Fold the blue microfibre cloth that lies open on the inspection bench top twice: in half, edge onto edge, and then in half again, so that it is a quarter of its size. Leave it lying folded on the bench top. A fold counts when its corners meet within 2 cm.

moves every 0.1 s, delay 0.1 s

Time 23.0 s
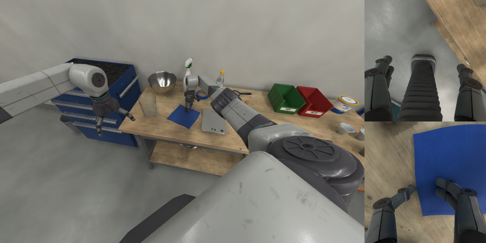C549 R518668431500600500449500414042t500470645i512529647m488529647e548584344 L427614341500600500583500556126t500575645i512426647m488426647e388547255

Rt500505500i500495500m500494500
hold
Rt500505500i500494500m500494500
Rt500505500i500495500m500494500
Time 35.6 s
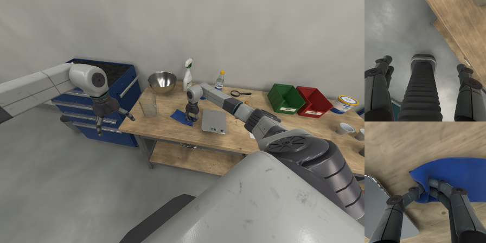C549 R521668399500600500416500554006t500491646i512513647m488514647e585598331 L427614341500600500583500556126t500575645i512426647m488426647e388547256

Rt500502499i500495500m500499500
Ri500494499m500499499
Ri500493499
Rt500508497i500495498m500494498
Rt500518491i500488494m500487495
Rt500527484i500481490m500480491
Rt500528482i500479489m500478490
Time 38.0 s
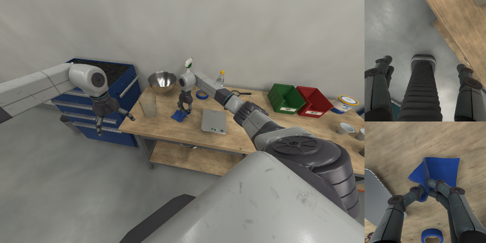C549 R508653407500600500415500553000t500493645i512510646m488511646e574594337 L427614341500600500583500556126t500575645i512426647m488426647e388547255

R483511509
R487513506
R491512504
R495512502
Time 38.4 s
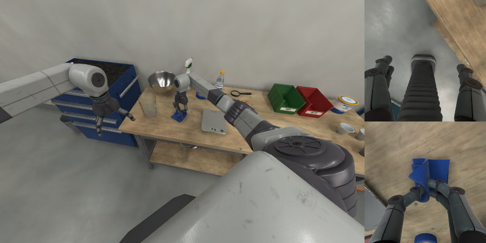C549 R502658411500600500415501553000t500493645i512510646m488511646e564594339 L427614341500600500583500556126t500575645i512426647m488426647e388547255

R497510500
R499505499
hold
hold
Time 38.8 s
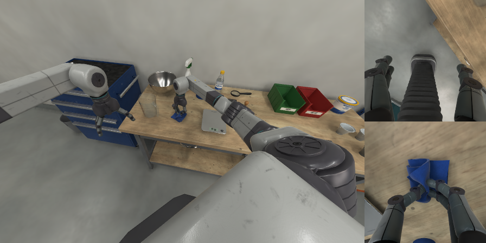C549 R501662412500600500415500553000t500493645i512510646m488511646e561595339 L427614341500600500583500556126t500575645i512426647m488426647e388547255

Rt500526483i500480490m500480491
Rt500514491i500490495m500490495
Rt500489499i500511500m500510500
Rt500476500i500523501m500523501
Rt500471501i500527501m500526501
Rt500477500i500519500
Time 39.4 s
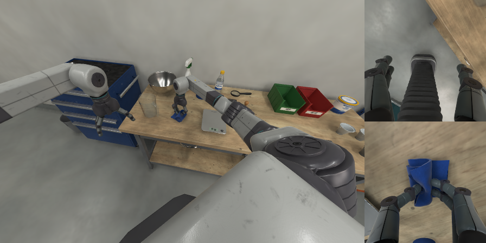C549 R501662412500600500415500553029t500478645i512524647m488525646e561595339 L427614341500600500583500556126t500575645i512426647m488426647e388547255

Rt500490500i500508500m500508500
Rm500501500
hold
hold
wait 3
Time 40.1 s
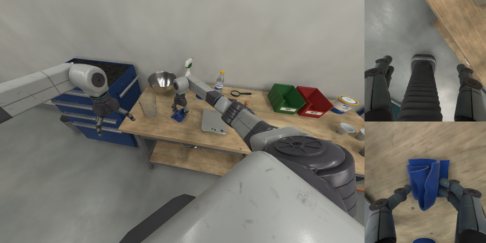C549 R501662412500600500415500553056t500463646i512536647m488536646e561595339 L427614341500600500583500556126t500575645i512426647m488426647e388547255

R499498499
R497498501
R493498503
R490498504
R486499506
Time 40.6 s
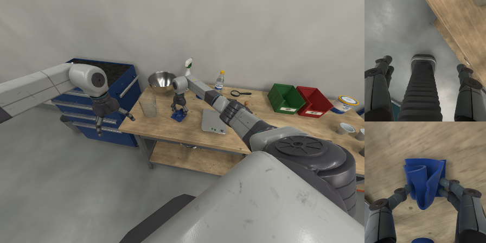C549 R499662413500600500415500553056t500463646i512536647m488536646e559595340 L427614341500600500583500556126t500575645i512426647m488426647e388547255

R484498508
R482497509
R483495509
R484491508
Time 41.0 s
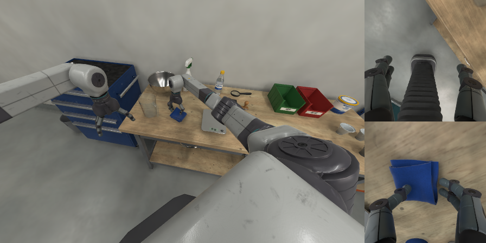C549 R492662417500600500415500553056t500463646i512536647m488536646e550592341 L427614341500600500583500556126t500575645i512426647m488426647e388547255

R487486506
R490475500
R493466492
R495465483
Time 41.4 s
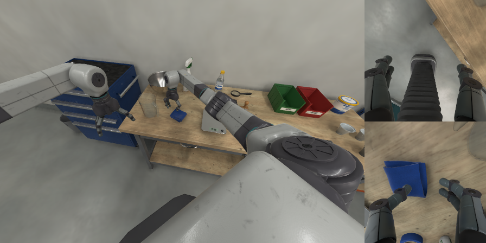C549 R487655419500600500415500553056t500463646i512536647m488536646e543587343 L428614341500600500583500556126t500575645i512426647m488426647e389547255

R495469474
R496475469
R498479470
R499481477
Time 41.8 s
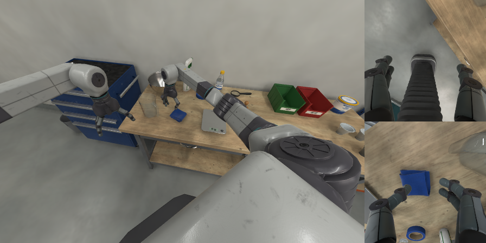C549 R485643409500600501415500553056t500463646i512536647m488536646e552589343 L428614341500600500583500556126t500575645i512426647m488426647e388547255

R499484487
R499490493
hold
hold
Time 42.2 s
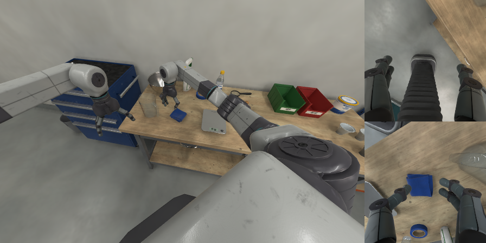C549 R485638404500600501415500553056t500463646i512536647m488536646e556589342 L427614341500600500583500556126t500575645i512426647m488426647e388547255

hold
hold
hold
hold
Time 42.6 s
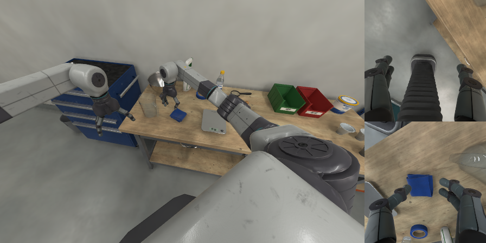C549 R485638404500600500415500553056t500463646i512536647m488536646e556589342 L428614341500600500583500556126t500575645i512426647m488426647e388547255

hold
hold
hold
hold
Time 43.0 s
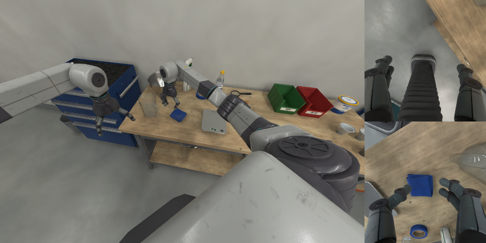C549 R485638404500600500415500553056t500463646i512536647m488536646e556589342 L428614341500600500583500556126t500575645i512426647m488426647e388547255

done
